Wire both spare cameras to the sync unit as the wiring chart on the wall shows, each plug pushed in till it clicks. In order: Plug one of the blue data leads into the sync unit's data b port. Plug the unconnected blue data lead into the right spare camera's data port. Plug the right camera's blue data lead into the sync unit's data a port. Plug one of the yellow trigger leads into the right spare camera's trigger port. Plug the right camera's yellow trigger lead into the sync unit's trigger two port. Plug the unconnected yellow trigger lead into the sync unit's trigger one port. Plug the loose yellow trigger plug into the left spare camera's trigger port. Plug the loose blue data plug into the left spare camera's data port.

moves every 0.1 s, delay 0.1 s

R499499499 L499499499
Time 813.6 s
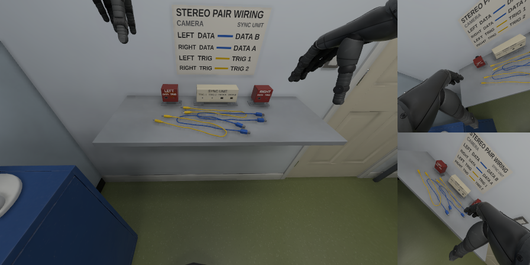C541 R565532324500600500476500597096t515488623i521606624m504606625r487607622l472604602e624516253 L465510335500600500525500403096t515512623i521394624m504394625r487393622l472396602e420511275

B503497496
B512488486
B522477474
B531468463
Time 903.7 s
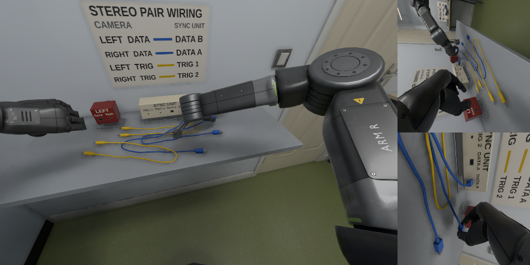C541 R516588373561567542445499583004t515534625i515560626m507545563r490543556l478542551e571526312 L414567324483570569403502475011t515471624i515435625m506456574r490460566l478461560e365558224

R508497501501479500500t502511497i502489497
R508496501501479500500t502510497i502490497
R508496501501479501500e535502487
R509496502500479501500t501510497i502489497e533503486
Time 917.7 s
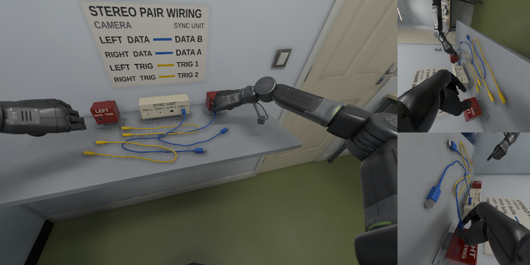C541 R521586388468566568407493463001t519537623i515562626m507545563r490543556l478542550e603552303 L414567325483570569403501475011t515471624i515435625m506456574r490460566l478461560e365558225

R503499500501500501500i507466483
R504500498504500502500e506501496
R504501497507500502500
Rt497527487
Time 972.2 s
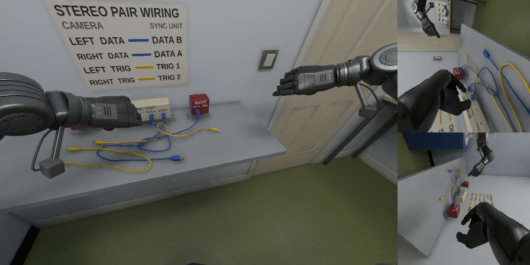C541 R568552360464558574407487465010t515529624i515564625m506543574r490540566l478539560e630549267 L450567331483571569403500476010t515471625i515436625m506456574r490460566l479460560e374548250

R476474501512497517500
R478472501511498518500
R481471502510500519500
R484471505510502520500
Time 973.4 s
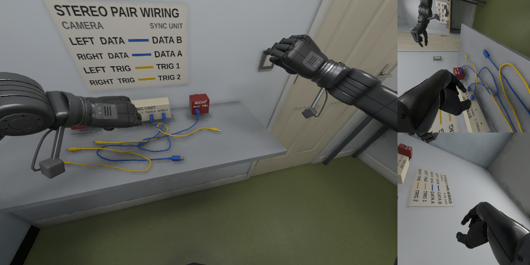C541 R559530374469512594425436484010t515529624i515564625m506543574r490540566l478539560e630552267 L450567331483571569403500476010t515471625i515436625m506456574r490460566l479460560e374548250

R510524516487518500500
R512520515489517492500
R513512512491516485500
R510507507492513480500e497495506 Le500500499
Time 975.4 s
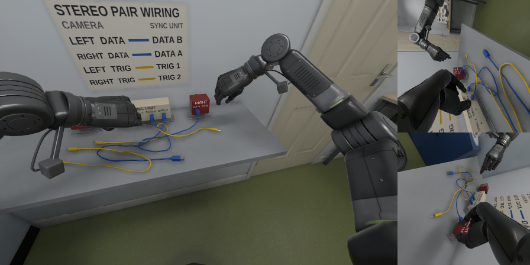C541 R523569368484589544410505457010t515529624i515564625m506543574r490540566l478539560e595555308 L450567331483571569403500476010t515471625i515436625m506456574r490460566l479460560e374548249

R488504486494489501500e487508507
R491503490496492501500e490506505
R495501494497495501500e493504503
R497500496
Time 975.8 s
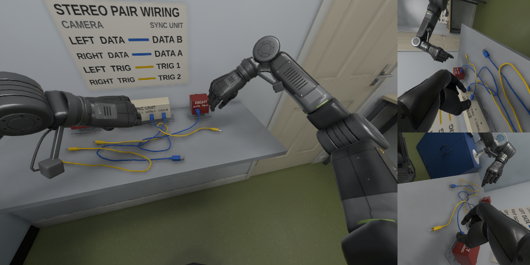C541 R518571363477591534417500444010t515529624i515564625m506543574r490540566l478539560e591558310 L450567331483571569403500476010t515471625i515436625m506456574r490460566l479460560e374547249

hold
R500499499
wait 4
R501499499
hold
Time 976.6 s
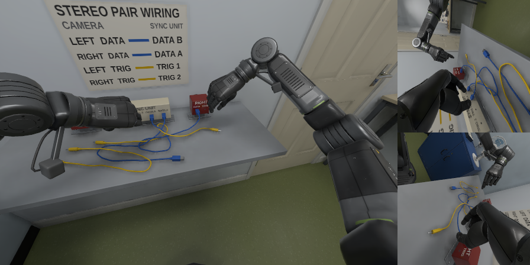C541 R518571363477592533417499444010t515529624i515564625m506543574r490540566l478539560e591558310 L450567331483571569403500476010t515471625i515436625m506456574r490460566l479460560e374548249

hold
hold
R500502500t500505500i500496500
R500506502
R499513504i500496500
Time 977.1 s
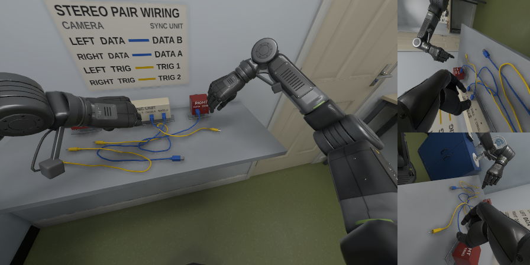C541 R518573363477592533417499444005t515532624i515562625m506543574r490540566l478539560e591559310 L450567331483571569403500476010t515471625i515436625m506456574r490460566l479460560e374548250

R498518506t500504500i500496500
R498522508t501507498i501493498m500500499l500500499
R499523509t500501500i500499500m501500500l501500500
R498523510t501505499i501495499
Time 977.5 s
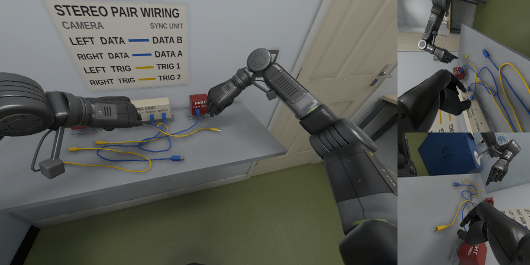C541 R517581367477592533417499444000t515538623i516556624m506543574r490540566l479539559e590563311 L450567331483571569403500476010t515471625i515436625m506456574r490460566l479460560e374548249

R497522509t501513495i502487495m500500498r500500497l500501498
R497517507t500501500i500499500m499500500r500500501l500501500
R498511504t500506498i501495498m500500499r500500499l500500499
R499504501t499495502i499505502m500500502r500500502l500499501
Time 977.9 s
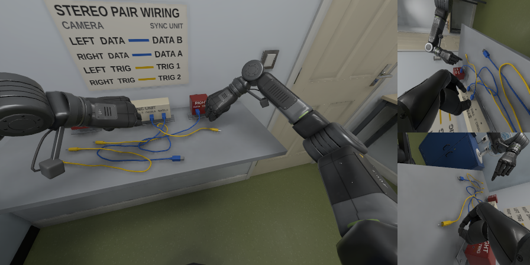C541 R516589370477592533417499444000t515541623i517553624m506543573r490540565l479539558e588566311 L450567331483571569403500476010t515471625i515436625m506456574r490460566l479460560e374548249

Rm500500501
R500499499r500500501l500500501
hold
hold
R499505500
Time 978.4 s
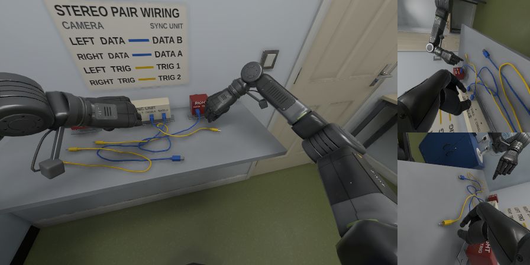C541 R516589370477592533417499444000t515536624i516557625m506543574r490540566l478539559e588566311 L450567331483571569403500476010t515471625i515436625m506456574r490460566l479460560e374548249

R498511500
R498516499
R500517498
R502512495
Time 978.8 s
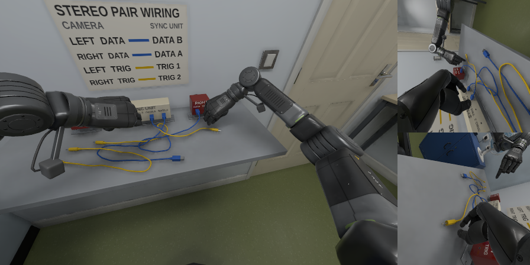C541 R516595370477592533417499444000t515536624i516557625m506543574r490540566l478539559e588569311 L450567331483571569403500476010t515471625i515436625m506456574r490460566l479460560e374548249

R505507492e510502495
R506502489
R508501487
R508501487
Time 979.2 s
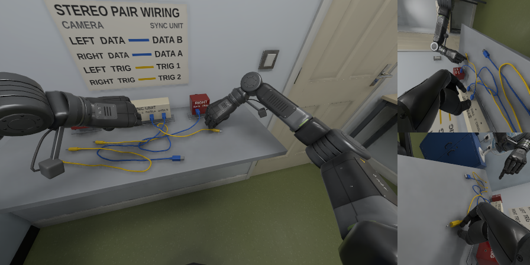C541 R518596367476591533417499444000t515536624i516557625m506543574r490540566l478539559e592569309 L450567331483571569403500476010t515471625i515436625m506456574r490460566l479460560e374547250

R509500487
R508500488i500501500
R507500490
R504500494
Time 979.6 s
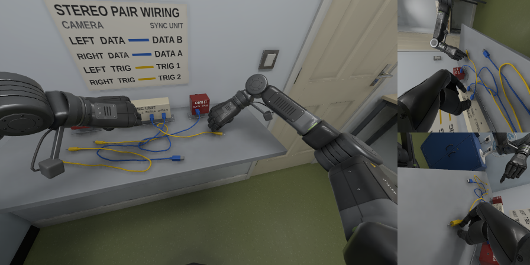C541 R521596362476591533417499444000t515536624i516557625m506544574r490540566l478539559e597570306 L450567331483571569403500476010t515471625i515436625m506456574r490460566l479460560e374548250

R502499497500501500500
R500497500502505500500
R499493501504510501500
R498489500505515502500
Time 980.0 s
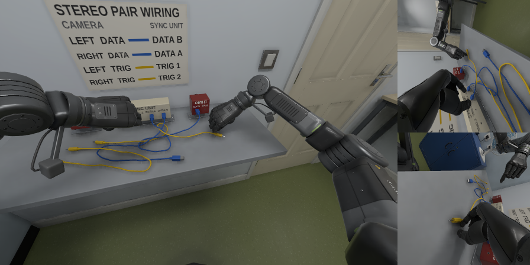C541 R521595363478591537414500449000t515536624i516557625m506544574r490540566l478539559e599570304 L450567331483571569403500476010t515471625i515436625m506456574r490460566l479460560e374547249

R498487499506517502500
R498485497506518502500
R499483497506518503500
R499483497506517503500
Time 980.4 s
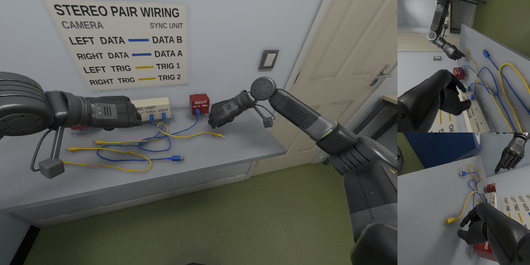C541 R521590363486587548404501471000t515536624i516557625m506544574r490540566l478539559e604568301 L450567331483571569403500476010t515471625i515436625m506456574r490460566l479460560e374547250

R499485498505514503500
R499491498503508502500
hold
hold
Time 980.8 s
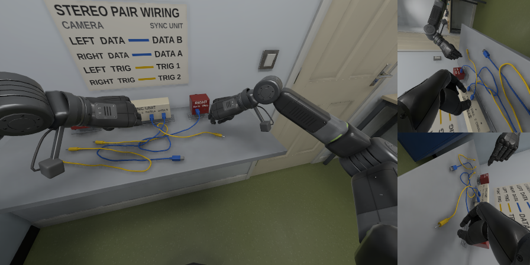C541 R520586363490584553401499484000t515536624i516557625m506544574r490540566l478539559e607567299 L450567331483571569403500476010t515471625i515436625m506456574r490460566l479460560e374547250

hold
hold
R500499499501503499500t500497500i499503500
R499499499501506498500t500492500i499508500e501495500
R498500498502511498500
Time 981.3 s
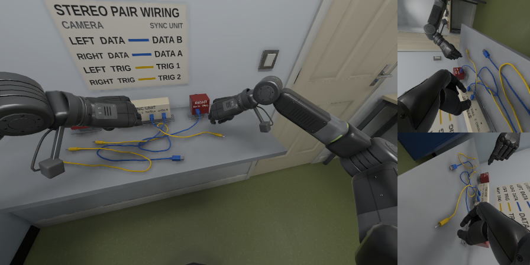C541 R521586363493584554401500487004t515533624i516560625m506544574r490540566l478539559e607567299 L450567331483571569403500476010t515471625i515436625m506456574r490460566l479460560e374548250

R498500497502516498500
R498501497503519497500
R497500498503520497500
R496501497504520497500
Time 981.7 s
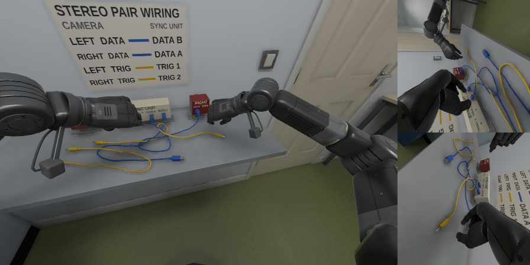C541 R521587363512582557401504514011t515528624i515565625m506544574r490540566l478539559e606566300 L450567331483571569403500476010t515471625i515436625m506456574r490460566l479460560e374548250

R496501496503520497500
R497500496503520497500
R498500497503521497500
R498500497503521497500
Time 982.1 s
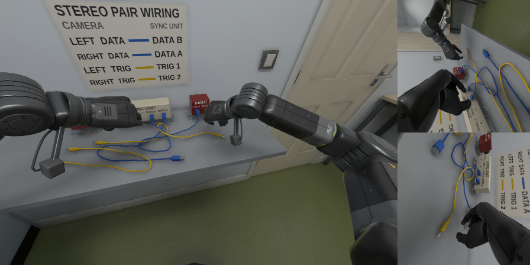C541 R520588361528579555408506538011t515528624i515565625m506544574r490540566l478539559e600566304 L450567331483571569403500476010t515471625i515436625m506456574r490460566l479460560e374548250

R497501497503521497500
R497500498503520497500
R497500498503520497500
R497501498503520496500
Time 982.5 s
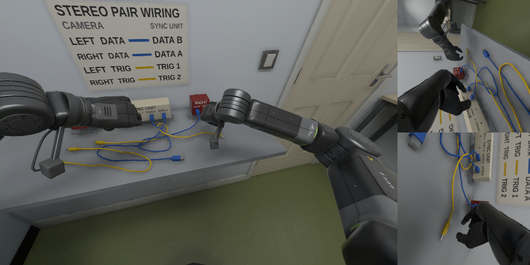C541 R520588360547575546424508565011t515528624i515565625m506544574r490540566l478539559e591566310 L450567331483571569403500476010t515471625i515436625m506456574r490460566l479460560e374548250

R497501497503520496500e471497514
R497501497503520496500
R497501498504521497500
R498501499504520497500
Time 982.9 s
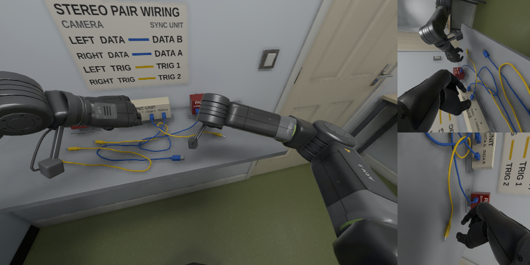C541 R520588359562571534446507584011t515528624i515565625m506544574r490540566l478539559e580566314 L450567331483571569403500476010t515471625i515436625m506456574r490460566l479460560e374547249

R498501499503520497500
R498500499503520497500e472488508
R497501498503520497500e475466508
R499500499503520496500e476450506
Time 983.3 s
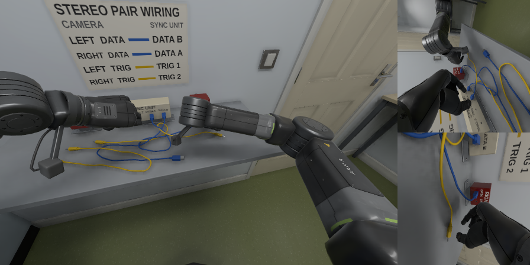C541 R519589358571568520467506594011t515528624i515565625m506544574r490540566l478539559e570561318 L450567331483571569403500476010t515471625i515436625m506456574r490460566l479460560e374547249

R500500499503521497500e474447503
R500500500503521497500e469456501
R500501500503521498500e467465499
R500501500502519498500e469472497
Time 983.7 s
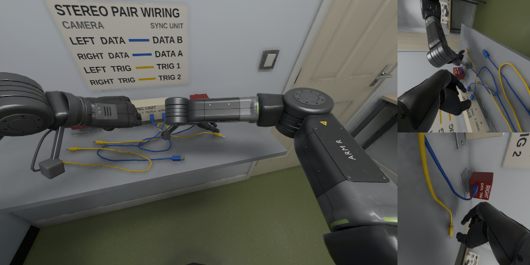C541 R519590358577563499499502600011t515528624i515565625m506544574r490540566l478539559e559543318 L450567331483571569403500476010t515471625i515436625m506456574r490460566l479460560e374548249

R500499499503518498500e471478496
R501500499502514498500e477484496
R501500499501510499500
hold
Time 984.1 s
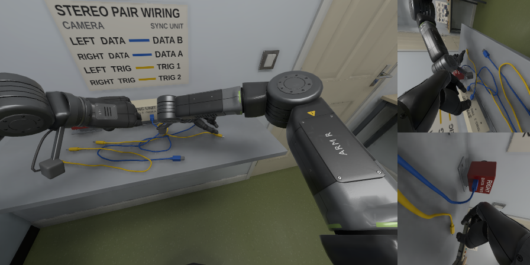C541 R519590357578562487517500599011t515528624i515565625m506544574r490540566l478539559e550536317 L450567331483571569403500476010t515471625i515436625m506456574r490460566l479460560e374547250

hold
hold
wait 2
R501499500
hold
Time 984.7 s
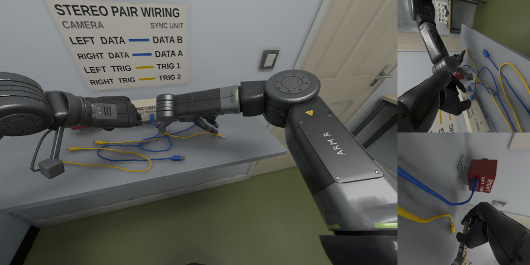C541 R519590357577562487517500599011t515528624i515565625m506544574r490540566l478539559e549537317 L450567331483571569403500476010t515471625i515436625m506456574r490460566l479460560e374547249

hold
hold
R504504499501502500500e498497499
R506508498501503500500e498497499
R507511498500504500500e496500500
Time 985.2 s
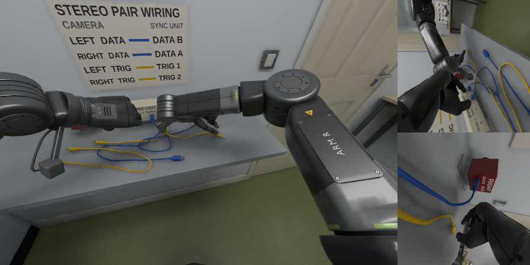C541 R520592357577562486519499598011t515528624i515565625m506544574r490540566l478539559e549536317 L450567331483571569403500476010t515471625i515436625m506456574r490460566l479460560e374547249

R506512497500504500500e496501500
R505511498e497504501
R503509499
R502507499
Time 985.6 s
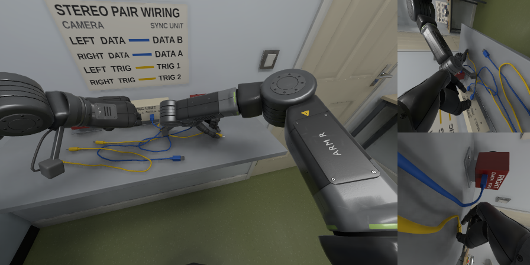C541 R522597357577562483522499597011t514528624i515565625m506544574r490540566l478539559e548537317 L450567331483571569403500476010t515471625i515436625m506456574r490460566l479460560e374547249

R502506499
hold
Rt502500500
Rt502500500
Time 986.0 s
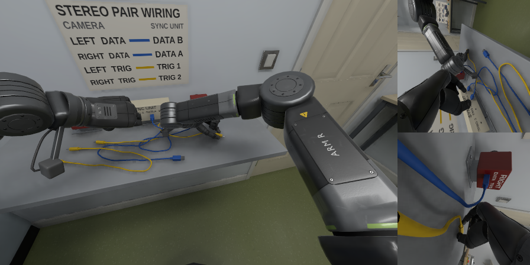C541 R522597357577562483522498597011t514528624i515565625m506544574r490540566l478539559e548538318 L450567331483571569403500476010t515471625i515436625m506456574r490460566l479460560e374548250

hold
Rt503500500
Rt502505500i501496500
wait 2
Rt501505500i500495500
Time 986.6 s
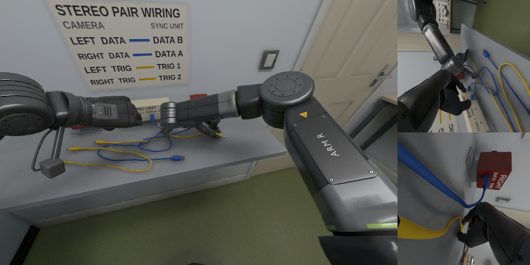C541 R522597357577562483522498597007t514531624i515564626m506543574r490540566l478539559e548538318 L450567331483571569403500476010t515471625i515436625m506456574r490460566l479460560e375548250

Rt501505500i501495500
Rt501505500i501494500
Rt501505500i501492500
Rt501505500i501491499
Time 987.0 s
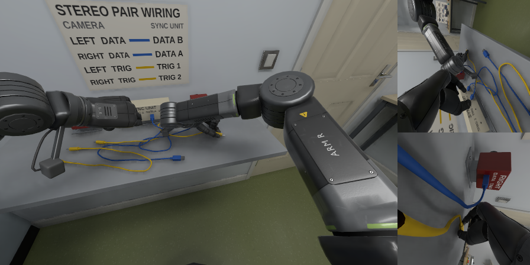C541 R522597357577562484522498597001t514536625i515562627m506543574r490540566l478539559e548538318 L450567331483571569403500476010t515471625i515436625m506456574r490460566l479460560e375548250

R502504498t501503499i501493498
R502502498t502510496i503486495m500500498r500500498l501500499
R501497497t503516494i504479492m500500497r500500497l501500497
R500492497t502518493i504477491m500500497r500500497
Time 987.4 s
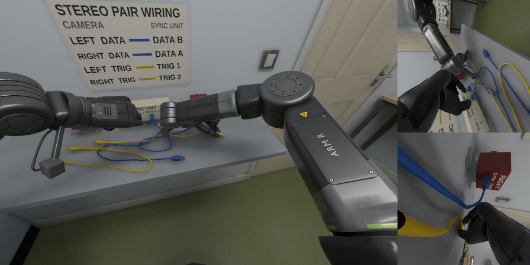C541 R522596357577562483522499597000t515538624i516560626m506544572r490540565l479539558e548537317 L450567331483571569403500476010t515471625i515436625m506456574r490460566l479460560e374547250

R498485499t502518493m500500497r500500497l501500497
R497480501t501513495i502485494m500500497r500500497
R497482501t501508498i502490497m500500497r500500497l500500498
R499490500t501509497m500500497r500500497l500500498
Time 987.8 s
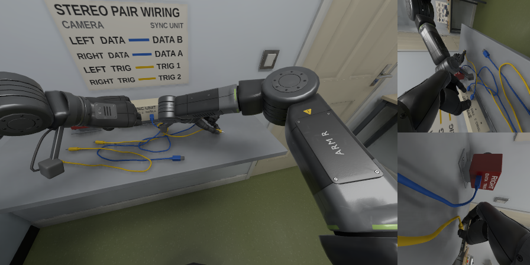C541 R520591357577562483522499597000t514536624i516559626m506544569r490540561l479539555e548534316 L450567331483571569403500476010t515471625i515436625m506456574r490460566l479460560e374547249

Rm500500497l500500498
Rm500500497r500501497l500501498
hold
Rt502510497m500500497l500501499
R502498499500497500500m500501498r499501499l500501499e502493498
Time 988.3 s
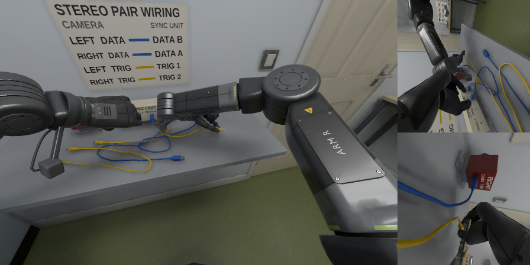C541 R520590357577562483522499597000t514536624i516559626m506544565r491541557l479540552e548534316 L450567331483571569403500476010t515471625i515436625m506456574r490460566l479460560e374547249

R502498498500493500500e504489498
R504497498500487500500e509482495
R505498498500482501500r500501499l500501499e516482495
R506496499500480501500
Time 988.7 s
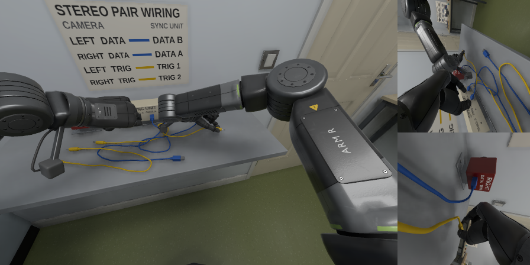C541 R521589357578562492510499599001t515536624i516559626m506545563r490542557l478541552e551528315 L450567331483571569403500476010t515471625i515436625m506456574r490460566l479460560e374547249

R506497498500479501500
R506497498500479501500
R506496498500479501500
R506495499500480501500e532497495
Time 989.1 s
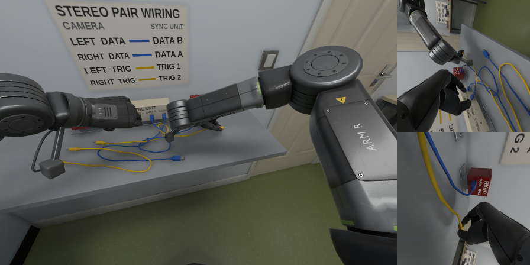C541 R523589358576563517478499598001t515536624i516559626m506545563r490542556l478542551e562524313 L450567331483571569403500476010t515471625i515436625m506456574r490460566l479460560e374548249

R507496499499479501500
R507496499499479501500
R508496499500479501500
R506496500500479501500
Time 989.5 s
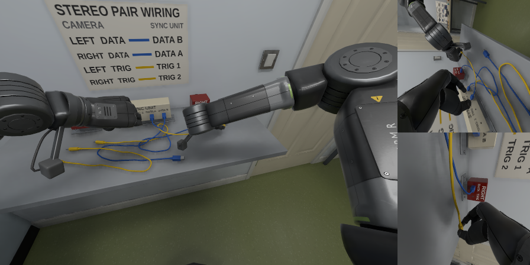C541 R525587359567563538451500587001t515536624i516559626m506545563r490542556l478542551e576523310 L450567331483571569403500476010t515471625i515436625m506456574r490460566l479460560e374548249

R504495501500479501500
R502496503500479500500
R501497504500479500500i501490497r500501500e530502487
R500498504500480500500t502512496i501488496m500500499
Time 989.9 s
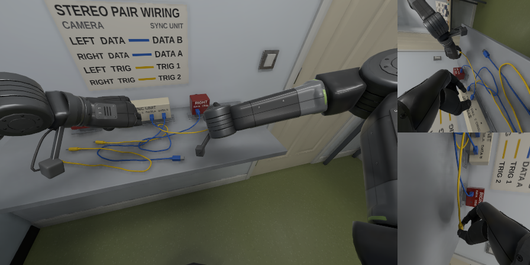C541 R525586361554564555429500570001t515536624i516559626m506545563r490542556l478542551e588524305 L450567331483571569403500476010t515471625i515436625m506456574r490460566l479460560e374548250

R498497504500479501500t501511497i501489497
R498498504500479501500t501513496i502487496
R499498504500479501500t501511497i502489497
R500498504500479500500t501512496i502487495e527516487
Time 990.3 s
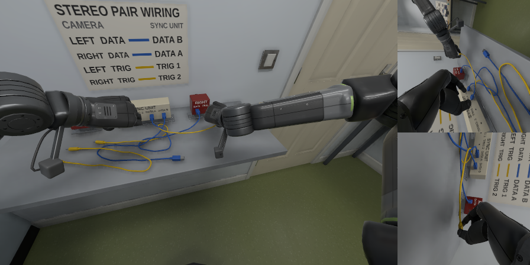C541 R524585363538564567414499550000t515537624i515560626m506545563r490543556l478542551e599527300 L450567331483571569403500476010t515471625i515436625m506456574r490460566l479460560e374548250

R501498505500479500500t501514495i502485494e528521487
R500498505500479500500t501516494i503483493
R500498506500479500500t501517493i503481493e518509488
R499498506500479500500t502519492i504479492e512506491
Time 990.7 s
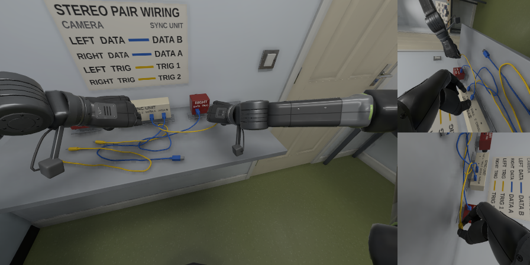C541 R522585366516564575402500521000t516538624i516559626m506545563r490543556l478542551e607533295 L450567331483571569403500476010t515471625i515436625m506456574r490460566l479460560e374547250

R498498506500479501500t502518493e509505493
R496498506500480501500e504500496
R495499506500482500500t501516494i501481493e499498500
R494498507500484500500t501512496i500485495e497500503
